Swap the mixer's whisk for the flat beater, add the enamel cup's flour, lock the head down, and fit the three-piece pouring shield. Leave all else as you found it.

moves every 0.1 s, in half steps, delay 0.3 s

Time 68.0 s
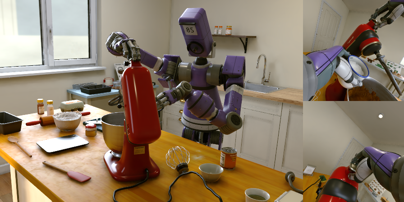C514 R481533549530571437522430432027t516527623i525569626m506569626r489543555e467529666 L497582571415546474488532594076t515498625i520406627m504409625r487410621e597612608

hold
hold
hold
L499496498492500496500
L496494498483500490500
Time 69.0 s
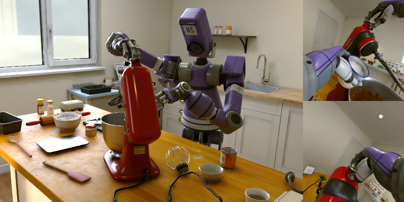C514 R481533549530571437523430432027t516527623i525569626m506570626r489543555e467529666 L496582570419548467491546589076t515498625i520406627m504409625r487410621e597611607

L491502502469502481500
L491506502469500481500
L491506502466500481500
L491506504467500482500
L489508506467502482500e503488490
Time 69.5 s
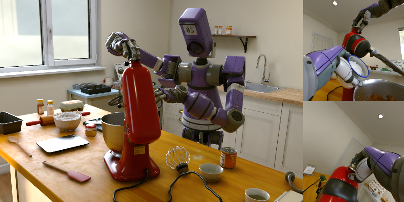C514 R481533549530571437523430432027t516527623i525569626m506570626r489543555e467529666 L494581569427550453502570571076t516498625i520406627m504410625r487410621e599607603

L489508506470500483500e503486490
L491506504470500483500
L489506506470500483500
L489506506470500483500
L492504509470502483500
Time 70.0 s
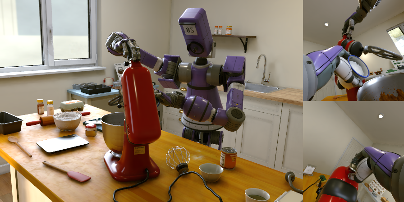C514 R481533549530571437523430432027t516527623i525569626m506570627r489543555e467529666 L492583570435545438515587547076t516499625i520406627m504410625r487410621e599605602

L494506509471502484500
L496506511474500485500e501490492
L494506512474500485500e500488493
L496504511473500483500e500488493
L496504511473500483500e501490494
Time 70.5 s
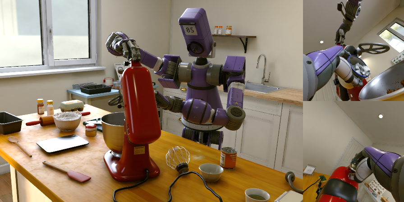C514 R481533549530571437523430432027t516527623i525569626m506570627r489543555e467529666 L489585572441536428530593522076t517499626i520406627m504410625r487410621e599603601

L494504509474500485500e500490493
L493502510475500486500e498490494
L493504510476502488500e499490496
L494504512476502488500e499490496
L496506511475500486500e501490494
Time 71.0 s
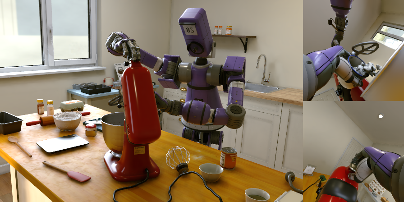C514 R481533549530571437523430432027t516527623i525569626m506570627r489543555e467529666 L488586574446526420543590500076t517499626i520406627m504410625r487410621e599600599

L496506511475500486500
L494508509477500485500
L494506509477500485500
L494506509475500486500
L497504510475500486500
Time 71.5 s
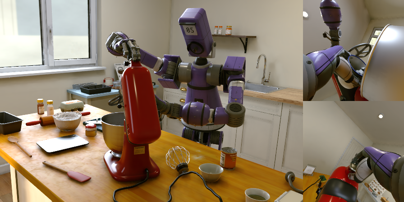C514 R481533549530571437523430432027t516527623i525569626m506570627r489543555e467529666 L486586577448513415554582480076t517499626i520406627m504410625r487410621e599598598

L497506510477500485500
L494504509475502486500e500484493
L494504509476502488500e497482492
L494504509476500488500
L496506508478500487500
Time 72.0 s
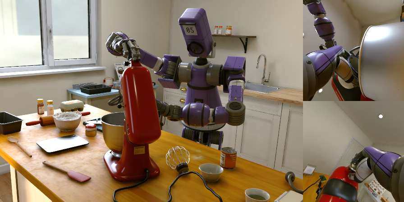C514 R481533549530571437523430432027t516527623i525569626m506570627r489543555e467529666 L485588580449501414564567463076t517499626i520406627m504410625r487410621e599596596

Rt503531487i498484496m499483494 L496506508478500487500
L496506505479500488500
L496506505482500489500
L500504503490500493500
hold
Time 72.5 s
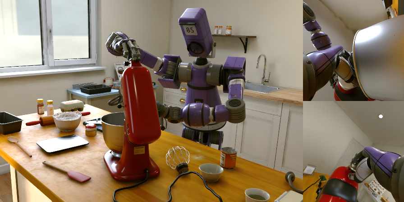C514 R481533549530571437523430432027t516527623i525569626m506570627r489543555e467529666 L483589583448488415571550450076t517499626i520406627m504410625r487410621e599592595

hold
hold
hold
hold
hold
